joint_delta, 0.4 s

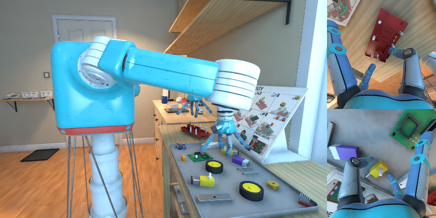R joints 65 51 -71 100 75 -81 -14, 465 -220 834, 5 -1 -100, 24 97 0, 46, tips 0 -30 123, 92 0 112, 0 30 123, -90 0 114. L joints 83 32 -73 87 -93 88 -28, 475 73 917, 0 0 -100, -15 -99 0, 46, tips 0 30 123, 96 0 108, 0 -30 123, -92 0 112. Torso joints 431. Base. Camera 63 -761 1111, 27 95 -17, 96 -27 -1

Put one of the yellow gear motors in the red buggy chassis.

R498500499500498502500499t500500500i504500496m500500500r496500496 L500500500500500500500501t500500500i499500500m500500500r496500496 B500500500
